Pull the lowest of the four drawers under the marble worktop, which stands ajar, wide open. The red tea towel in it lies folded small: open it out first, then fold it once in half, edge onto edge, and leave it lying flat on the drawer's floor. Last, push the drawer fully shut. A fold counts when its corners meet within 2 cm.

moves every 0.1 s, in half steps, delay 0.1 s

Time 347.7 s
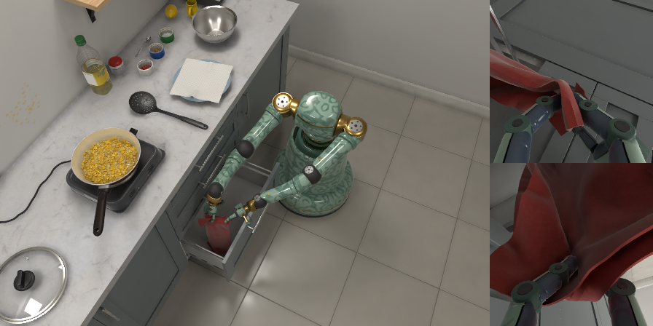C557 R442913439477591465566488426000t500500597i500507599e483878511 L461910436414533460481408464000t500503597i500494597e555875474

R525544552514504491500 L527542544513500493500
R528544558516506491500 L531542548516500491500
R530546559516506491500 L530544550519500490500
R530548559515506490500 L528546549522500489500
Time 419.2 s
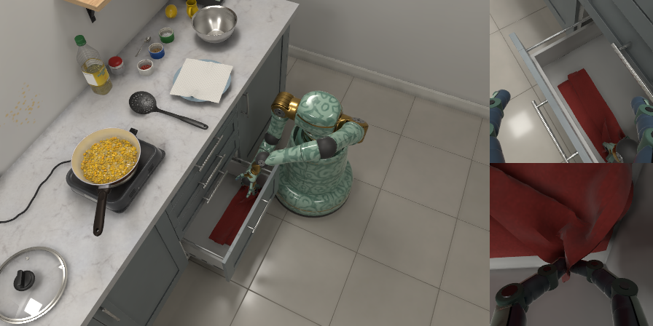C557 R495989517525596513525481595000t500494595i500502594e517922559 L480878461447580472453500588083t500548597i500452597e562823473

R513490515510480489500
R513494515510480489500
R513496515508480488500
R516498514508480488500
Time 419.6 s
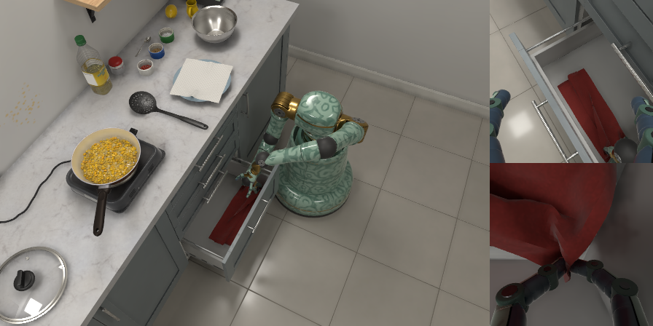C557 R498988520531592523509473596000t500494595i500502594e516921559 L480878461447580472453500588083t500548597i500452597e562822473

R516500514508478488500
R516502514509478486500
R516504512507480486500
R513506510506482487500
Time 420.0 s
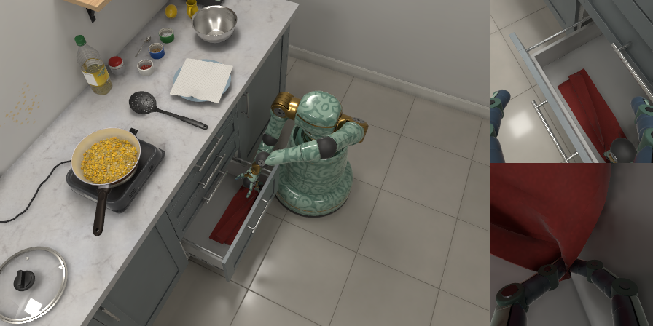C557 R501989523535587534490468594000t500494595i500502594e514921557 L480878461447580472453500588083t500548597i500452597e562822473

R508504506503488493500
hold
hold
hold
R498500490492496498500
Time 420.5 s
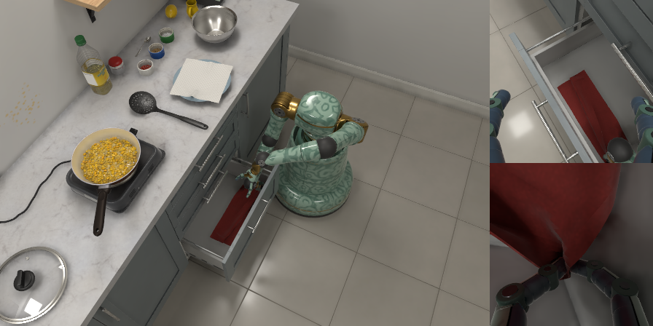C557 R502989524536586537484466593000t500494595i500502594e514921556 L480878461447580472453500588083t500548597i500452597e562822473

R494504480483492499500
R491506476478492499500
R491506478479492497500
R490508480480492500500
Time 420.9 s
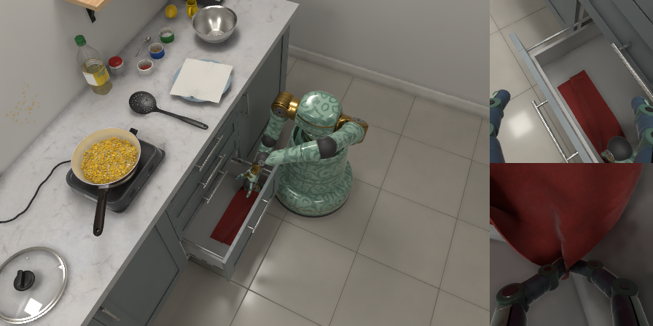C557 R501991520536589528479478595000t500494595i500502594e513921555 L480878461447580472453500588083t500548597i500452597e562822473

R489510481480494500500
R493506488
R497502496496498500500
hold
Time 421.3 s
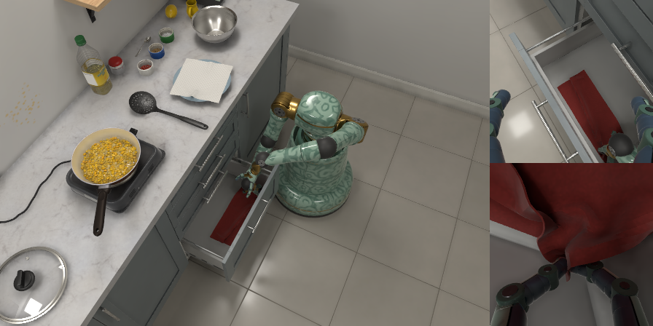C557 R499993516536591520475488596000t500494595i500502594e512921554 L480878461447580472453500588083t500548597i500452597e562822473

hold
hold
R507500512508500497500
R511502523515498496500
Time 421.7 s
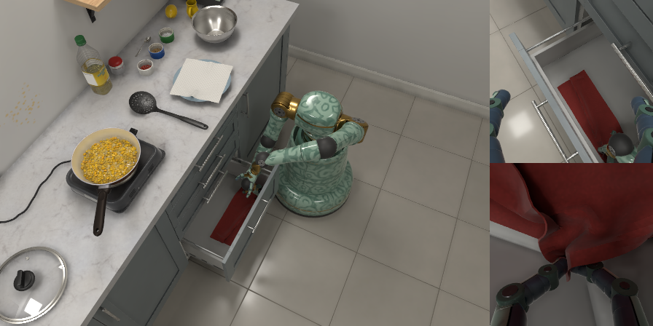C557 R499993518536590522475487596000t500494595i500502594e512921554 L480878461447580472453500588083t500548597i500452597e562822473

R513506528520496496500
R512512530522494495500
R510518527520494494500
R508520521518496495500
